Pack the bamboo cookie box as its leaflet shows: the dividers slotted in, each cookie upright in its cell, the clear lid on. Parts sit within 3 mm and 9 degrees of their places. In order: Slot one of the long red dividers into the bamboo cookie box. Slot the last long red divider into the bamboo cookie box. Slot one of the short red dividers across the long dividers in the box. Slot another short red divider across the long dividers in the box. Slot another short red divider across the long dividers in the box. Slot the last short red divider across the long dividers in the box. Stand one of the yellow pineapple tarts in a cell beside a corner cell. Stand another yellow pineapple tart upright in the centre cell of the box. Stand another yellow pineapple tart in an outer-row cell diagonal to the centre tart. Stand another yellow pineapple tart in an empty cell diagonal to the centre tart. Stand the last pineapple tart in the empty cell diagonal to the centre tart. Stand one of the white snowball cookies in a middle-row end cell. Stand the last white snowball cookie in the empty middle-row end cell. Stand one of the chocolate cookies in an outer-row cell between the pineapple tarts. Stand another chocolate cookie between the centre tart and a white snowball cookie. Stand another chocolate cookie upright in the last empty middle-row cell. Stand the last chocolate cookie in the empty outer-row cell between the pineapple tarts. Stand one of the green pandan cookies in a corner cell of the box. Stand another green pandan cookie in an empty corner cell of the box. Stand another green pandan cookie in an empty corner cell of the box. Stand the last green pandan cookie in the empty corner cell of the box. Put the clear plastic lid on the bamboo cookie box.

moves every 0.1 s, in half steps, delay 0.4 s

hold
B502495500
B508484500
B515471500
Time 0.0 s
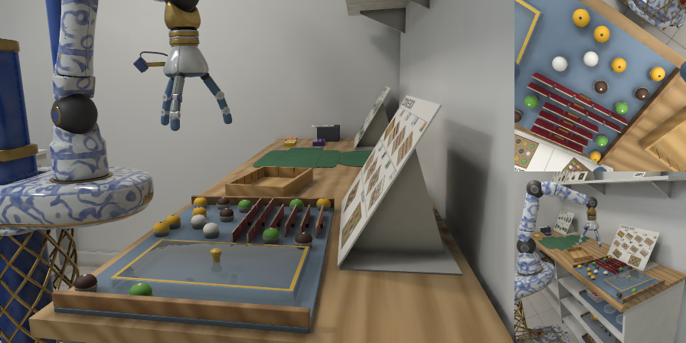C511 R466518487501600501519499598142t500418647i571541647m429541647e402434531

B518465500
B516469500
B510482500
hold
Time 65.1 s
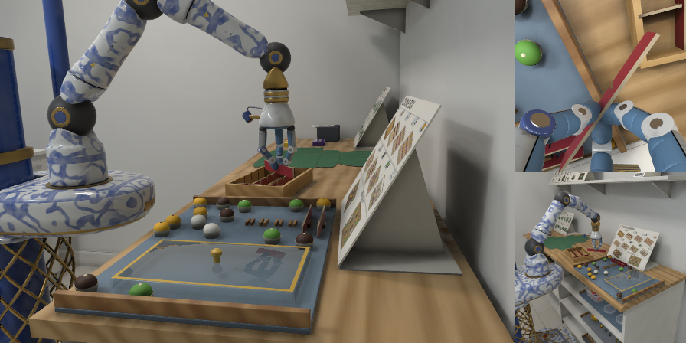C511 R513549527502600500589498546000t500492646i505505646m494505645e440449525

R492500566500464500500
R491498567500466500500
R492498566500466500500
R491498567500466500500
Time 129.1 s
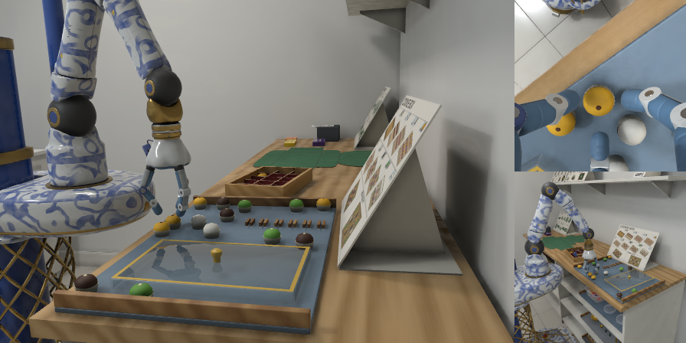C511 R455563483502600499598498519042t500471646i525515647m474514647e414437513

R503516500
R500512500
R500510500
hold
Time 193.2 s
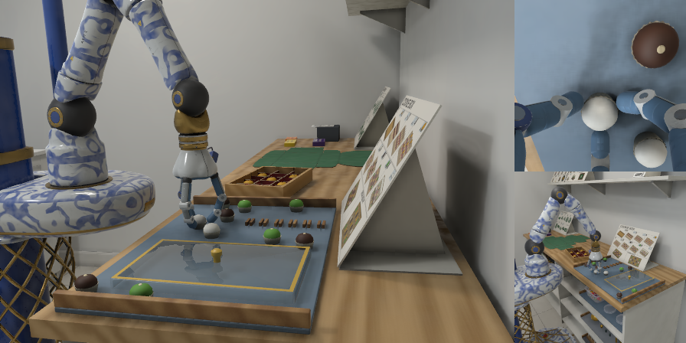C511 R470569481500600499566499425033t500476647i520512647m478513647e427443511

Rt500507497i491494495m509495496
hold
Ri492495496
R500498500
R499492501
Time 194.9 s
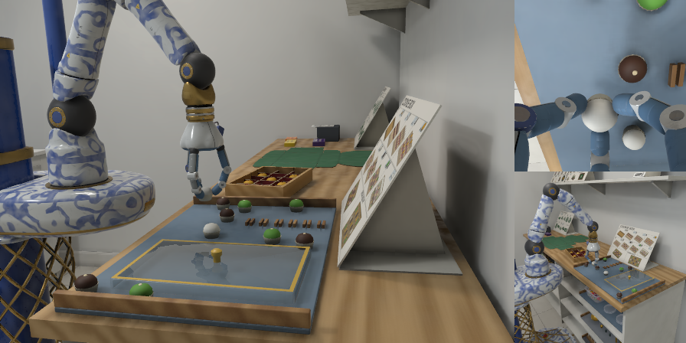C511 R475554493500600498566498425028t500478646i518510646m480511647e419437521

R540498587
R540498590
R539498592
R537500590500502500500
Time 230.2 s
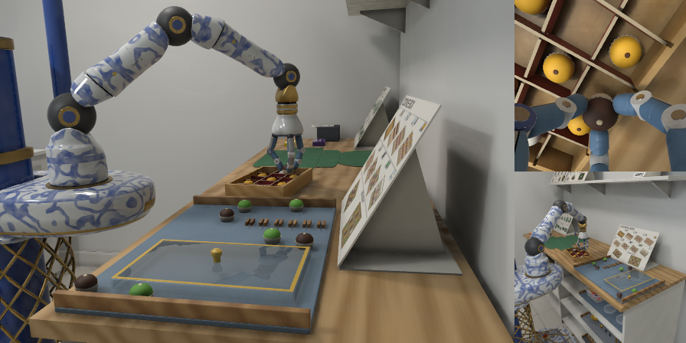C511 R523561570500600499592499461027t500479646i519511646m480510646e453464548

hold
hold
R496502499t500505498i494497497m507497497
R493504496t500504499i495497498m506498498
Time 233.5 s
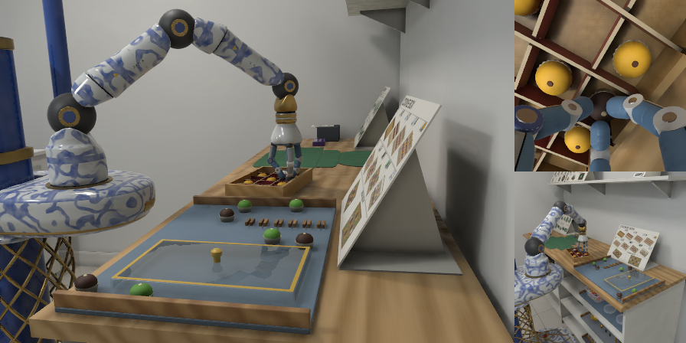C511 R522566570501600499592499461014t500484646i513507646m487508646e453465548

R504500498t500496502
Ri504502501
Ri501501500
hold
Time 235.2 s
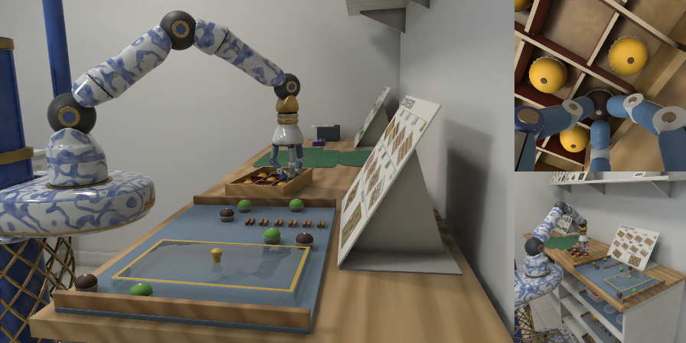C511 R524566570501600499592499461015t500485646i514507647m487508646e454466547

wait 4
R499500501t500500501
hold
R497500503
R497500503
R496500504t500499500
hold
hold
hold
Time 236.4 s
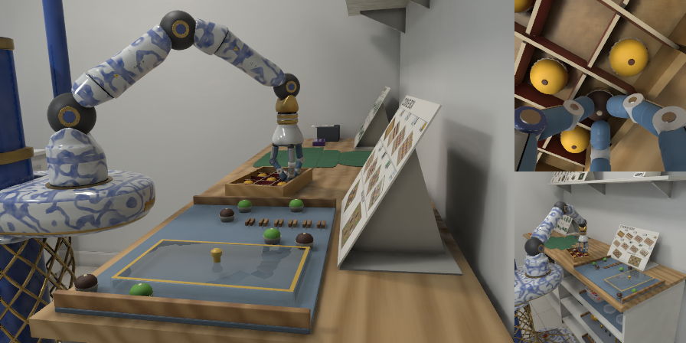C511 R523566570501600499592499461015t500485647i514507647m487508647e453465548

R500496500
R500492500
R500484500
R501478499
R501476499
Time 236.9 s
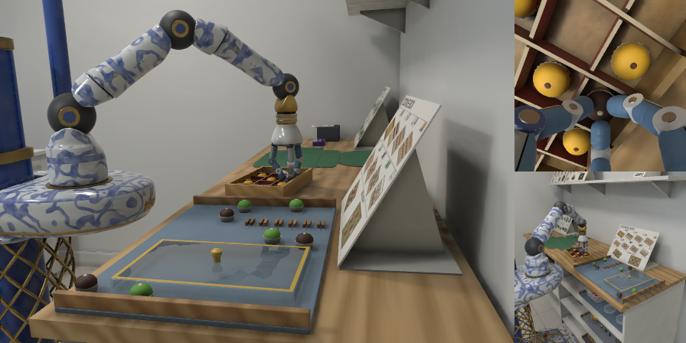C511 R523566571501600499592499461015t500484647i514507647m487508647e453465548

R500478500
R499484501
R499490501
hold
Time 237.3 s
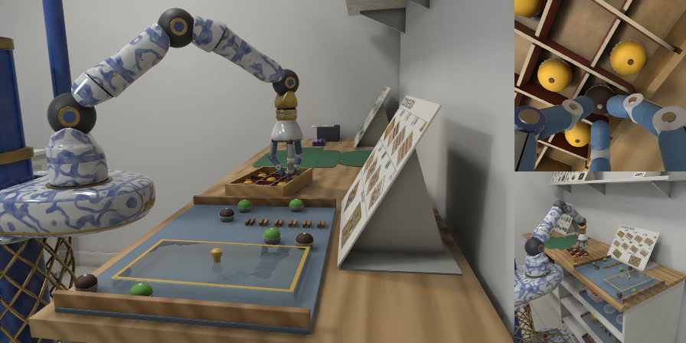C511 R523562571501600499592499461015t500484647i514507647m487508647e452463547

hold
hold
R500494492t500495500i504503500m495502500
R499486483t500489500i509506500m490505500
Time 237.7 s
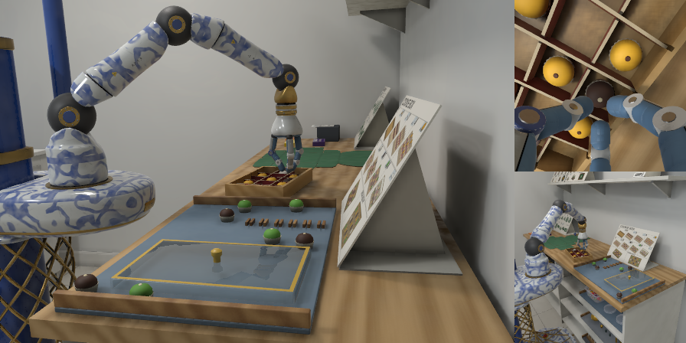C511 R523560571501600499592499461015t500484647i514507647m487508647e451463547

R500478470500498500500t500487500i511507500m489506500
R501474460
R500472441500496500500
R499472426500494500500
R499480415500492500500m499501500
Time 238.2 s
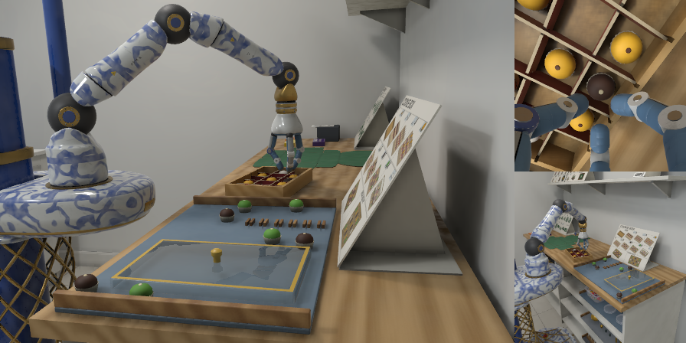C511 R523557568501600499592499462033t500475647i521512647m479512646e450461545

R501490409500488500500
R501498404499486501500
R499500402499486501500
R498500404500486500500
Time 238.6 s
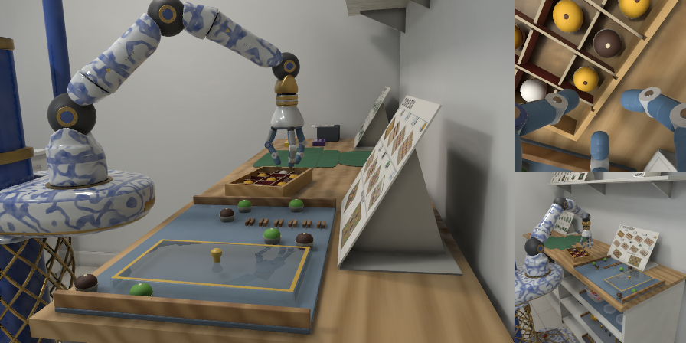C511 R523552553501600499594498465042t500470647i525515647m475514647e448457538

R499498405500486500500
R499496405499486499500
R501498406497486500500
R501498406499486501500
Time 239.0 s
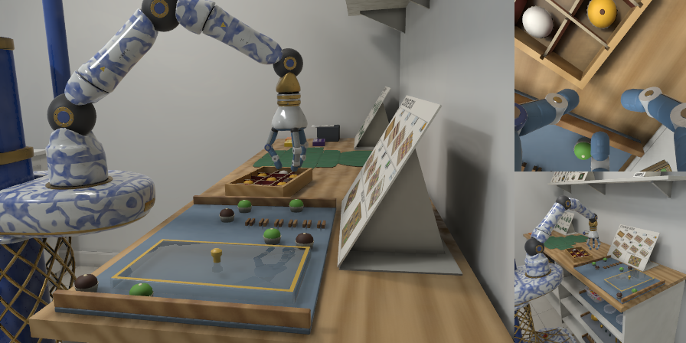C511 R522552533501600499597499475043t500470647i525515647m475515647e447455529

R501500406500486500500
R498500407500486500500
R495500407500486500500
R497500405500486500500
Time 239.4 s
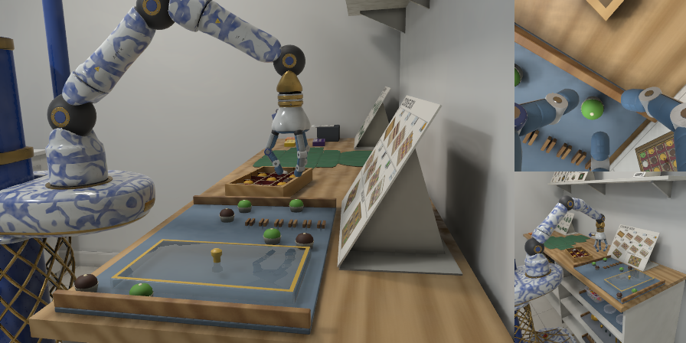C511 R522551513501600499599499486043t500470647i525515647m475515647e447456520

R499498402499486499500
R499498402499486499500
R501498404500486500500
R504500404500486500500
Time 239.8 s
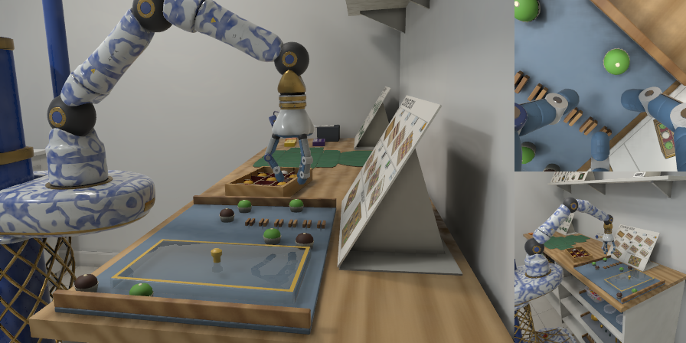C511 R522552493501600500600499496043t500470647i525515647m475515647e447459510

R504500406499486499500
R502502405499486499500
R499504405499486499500
R499520415499488499500
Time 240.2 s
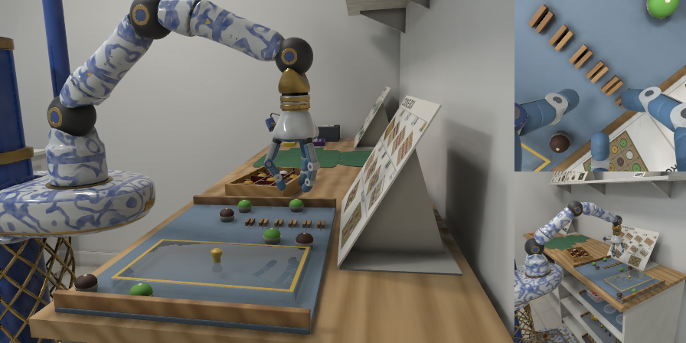C511 R522551473501600500600499507043t500470647i525515647m475515647e448465500

R499534429497490500500
R502544453
R501544472500498500500
R499534486
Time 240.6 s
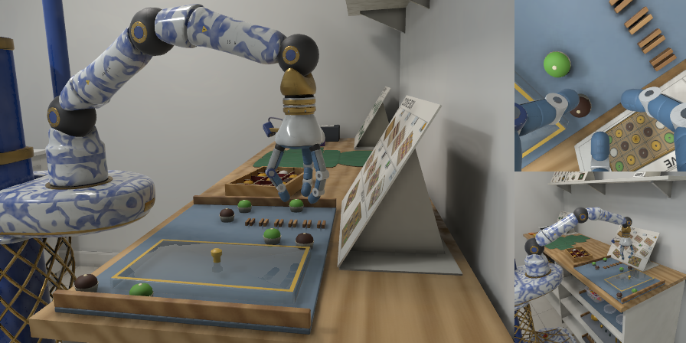C511 R522553454502600500599498517043t500470647i525515647m475515647e450475490

R500522492
R500510497
hold
hold
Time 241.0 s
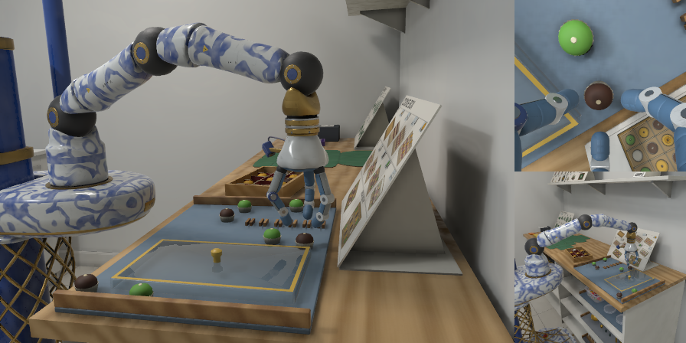C511 R522561446501600500598499519043t500470647i525515647m475515647e452483486

hold
R501504501
R503508503
R501514501
R500518500
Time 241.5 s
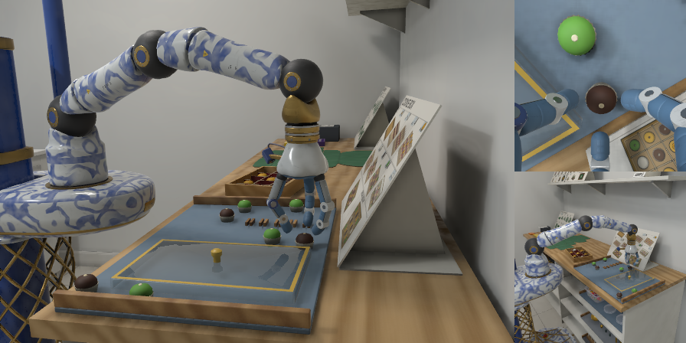C511 R522563446502600500598498519043t500470647i525515647m475515647e452484486

R500518500
R500516500
R499512501
R499510501
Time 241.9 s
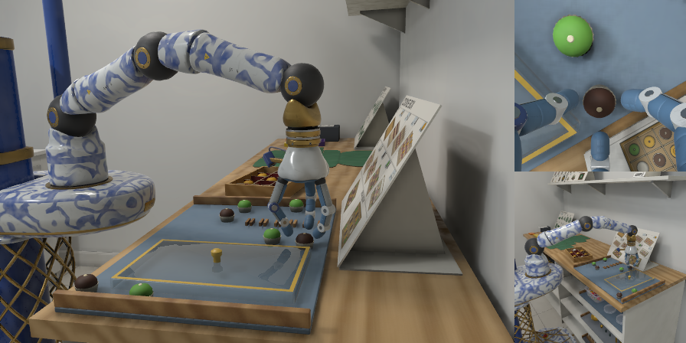C511 R522566446502600500598498519043t500470647i525515647m475515647e453485486

hold
R500502500
hold
hold
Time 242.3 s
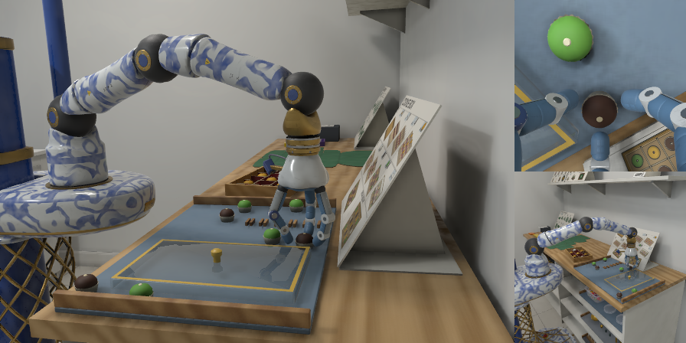C511 R522568446502600500598498519043t500470647i525515647m475515647e453486485

Rt500506500i496497500m504497500
R499500499
Rt500506500i496497500m504498500
Rt500506500i495498500m505498500
Rt500506500i495498500m504498500
Rt500504500i495498500m504497500
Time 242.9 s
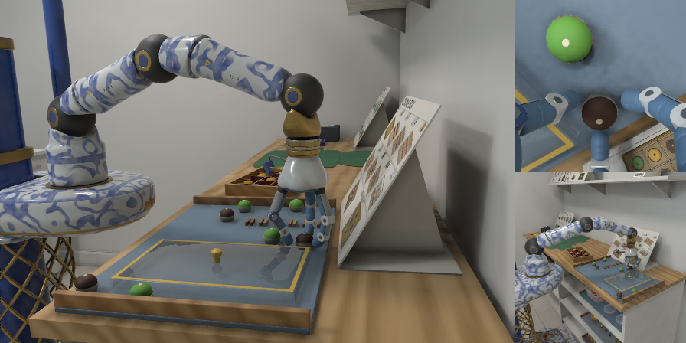C511 R522569446502600500598498519038t500473647i524514647m476514647e453486485

Rt500503498i496498498m504498498
Rt500507497i492495496m508495496
Rt500508496i491494495m509495495
Rt500507497
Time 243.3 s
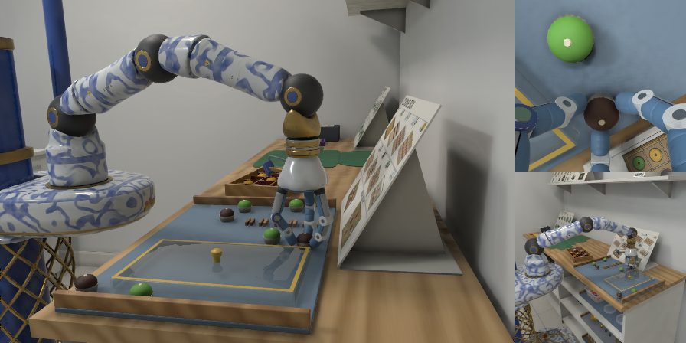C511 R522569446502600500598498519029t500479648i520512648m480512647e453486485

Ri492495496
hold
hold
hold
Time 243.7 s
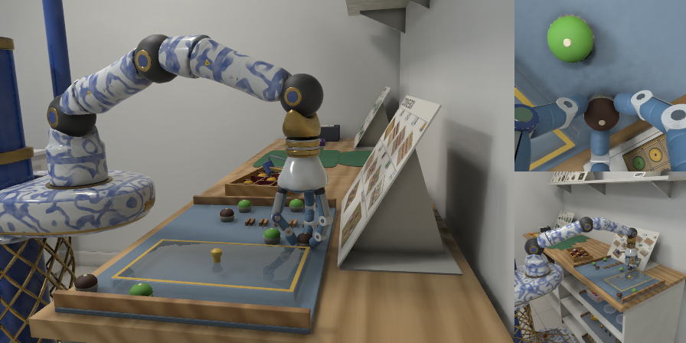C511 R522569446502600500598498519027t500480647i519511647m481511646e453486485

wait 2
R500492500
R500484500
R499472501
R497464506
R498456520
R499456537
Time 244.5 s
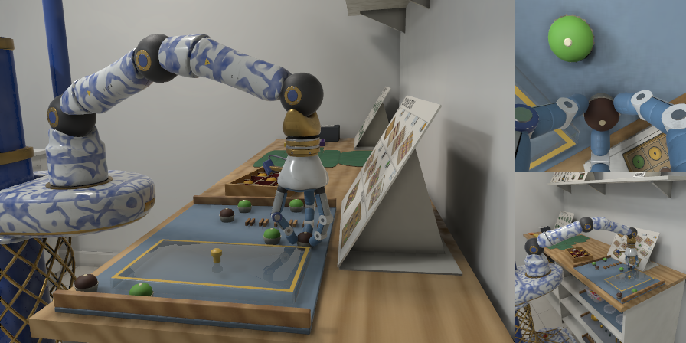C511 R522567446502600500598498519027t500480647i519511646m481511646e453485485

R497454557
R495460571
R496472585500498500500
R496484596500496500500
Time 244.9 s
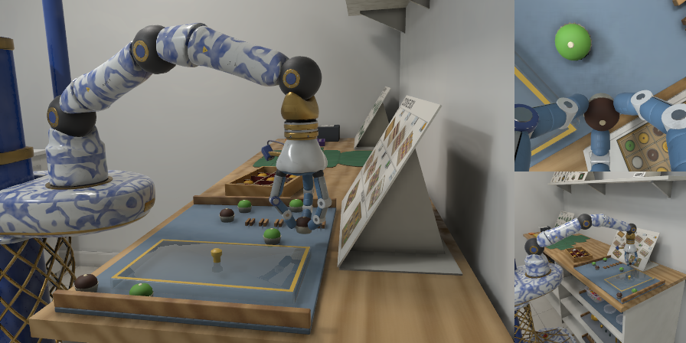C511 R522559450502600499598498519027t500480647i519511646m481511646e451479488

R497494599501496501500
R495498598501496501500
R495500598501496501500
R497500599501494501500
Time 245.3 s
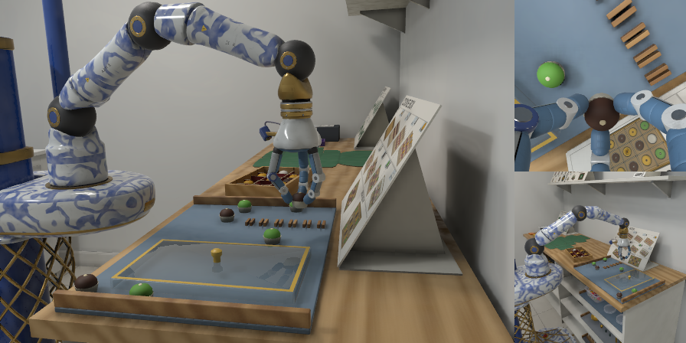C511 R521553467502600499598498521027t500480647i519511646m481511646e448466497

R497498599
R495496601500496500500
R495498604500496500500
R497500602501494501500
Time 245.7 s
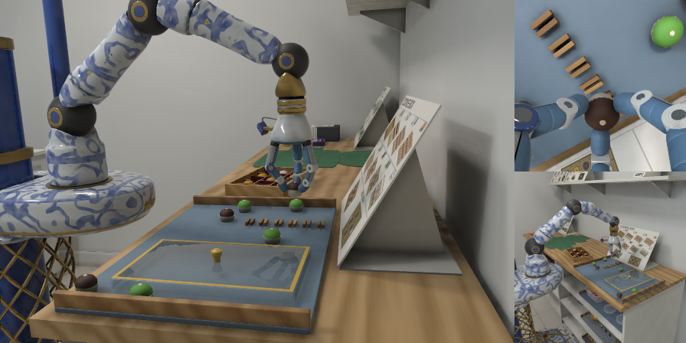C511 R520553488502600499597498524027t500480647i519511646m481511646e446459506

R497498599
R495498598500496500500
R495496598500496500500
R495498598501494501500
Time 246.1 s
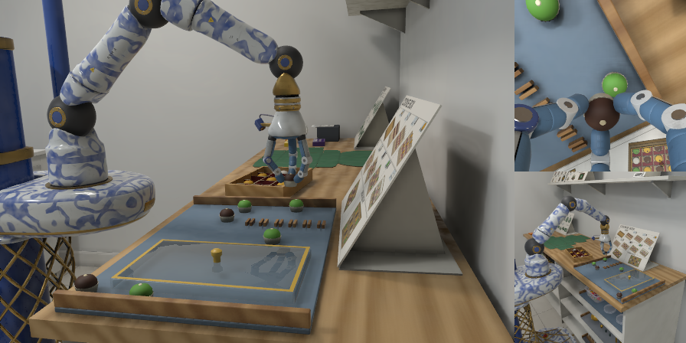C511 R519553510502600499596498527027t500480647i519511646m481511646e445455516

R495500598
R495500598500496500500m507496497
R495500598500496500500
R494500599500494500500
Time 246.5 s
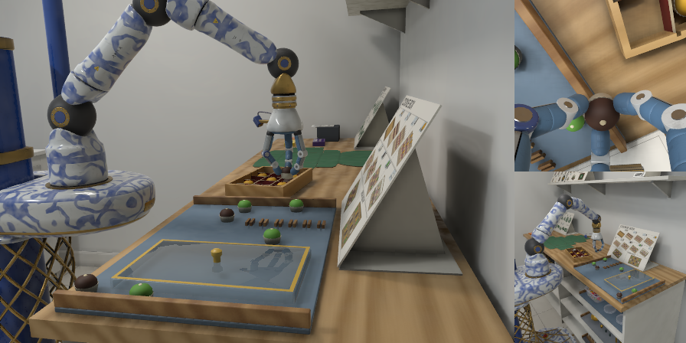C511 R519552530502600499595498530027t500480647i519511646m481511646e445453524

R494500599
R494500599503496500500
R495500601503494500500
R495500601
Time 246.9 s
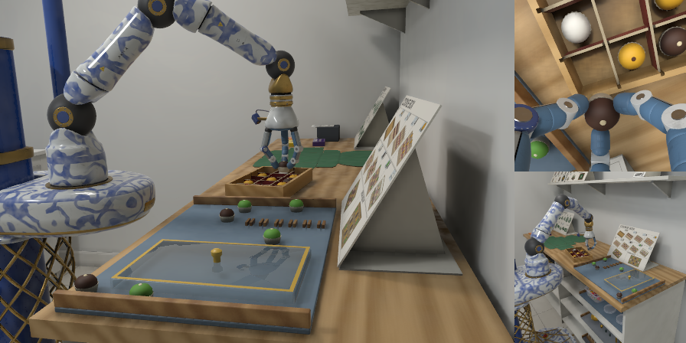C511 R517553551502600499594499533027t500480647i519511646m481511646e446454533

R495504595500496500500
R496512582501496499500
R499530561
R499544537
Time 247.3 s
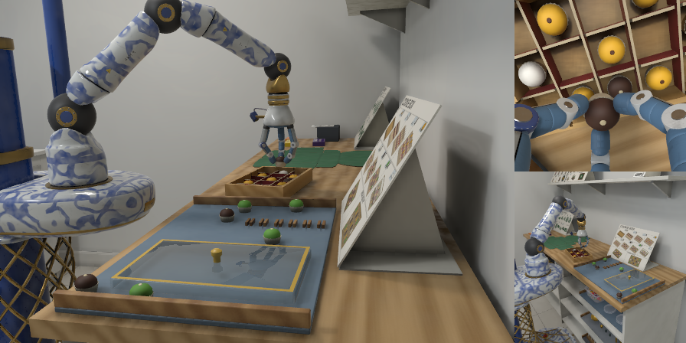C511 R516553573501600500593499536027t500480647i519511646m481511646e447457543

R498544520
R498538511
R497526506
R499518501
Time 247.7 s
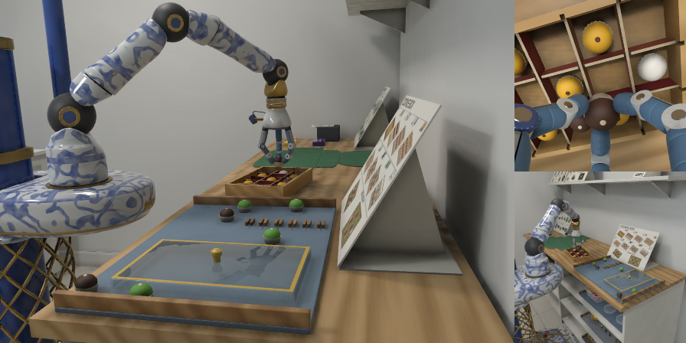C511 R516558586502600500593498538027t500480647i519511646m481511646e450462550

Ri491497496
hold
hold
hold
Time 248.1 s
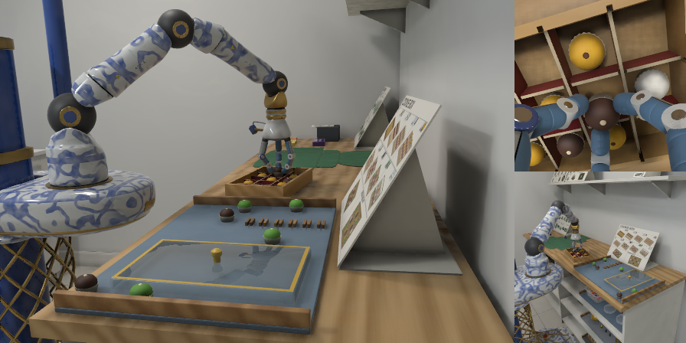C511 R516565588502600500593498538027t500480647i519511646m481511646e452464551

R497502503i493496498m506497498
R496504507t500505498i495497498m505497498
Rt500504498m505498498
R499502501t500503499i496497498m504498499
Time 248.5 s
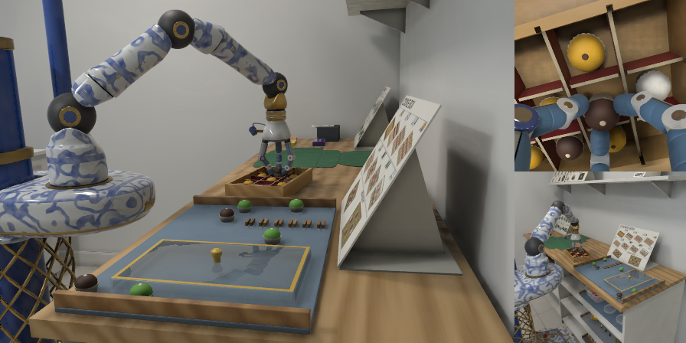C511 R516565588502600500593498538026t500480646i518511646m481511646e452464551

hold
Ri496498498
Rt500503499
R500500500i497498499
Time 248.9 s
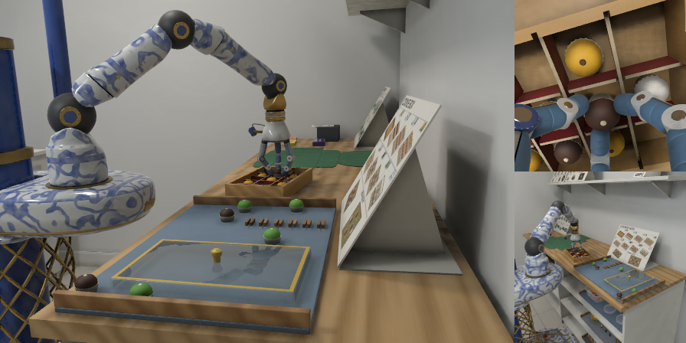C511 R515566589502600500593498538027t500480646i519511646m480511646e452464552

Rt500502499i498499499m503499499
Rt500501500i499500500m501500500
Rt500499500i500501500m499500500
Rt500498500i501501500m499500500
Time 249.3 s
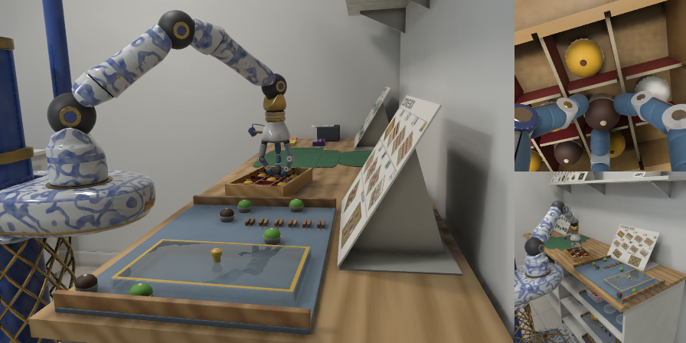C511 R515566589502600500593498538027t500480647i519511646m480511647e452465552

Rt500498500i502501500m498501500
Rt500496500
hold
hold
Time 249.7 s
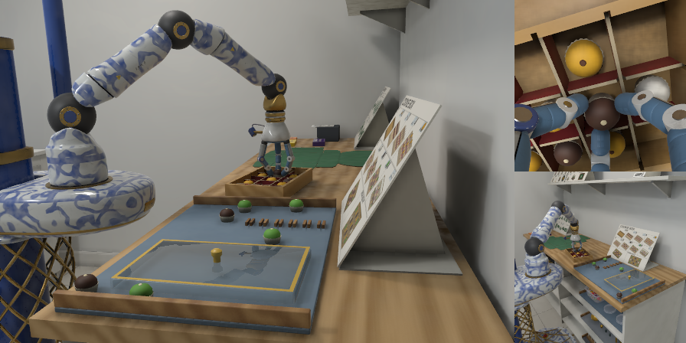C511 R515566589502600500593498538029t500479647i520512646m480512647e452465552

hold
hold
Rt500505500i496497500m505497500
hold
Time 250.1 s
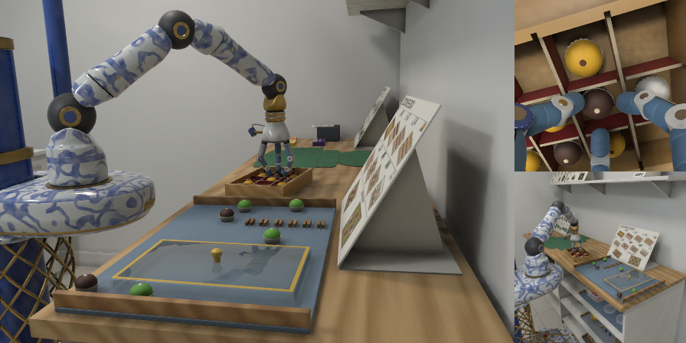C511 R515566589502600500593498538034t500475647i521513646m478513647e452465552

R500498500t500505500m505497500
Rt500505500i496497500m505497500
Rt500505500i496498500m504497500
Rt500502499i498499499m503498499
